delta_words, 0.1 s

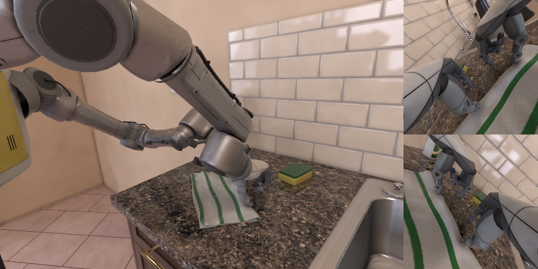R 122 352 562, 16 97 16, 68 -22 70, 22, tips 14 24 134, 16 78 136, 7 47 80, -11 44 71. L 107 348 674, 22 97 -6, -94 23 25, 24, tips 14 -23 134, 16 -78 135, 7 -47 80, -11 -43 71. Camera 1284, -2 28 96, 100 7 0

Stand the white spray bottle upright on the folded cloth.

R down 1 tipaway 0 open 1t500499500i499500500m500500500r500500500 L left 4 away 17 tipaway 0 close 1t500499500i500500501m500500500r500500499
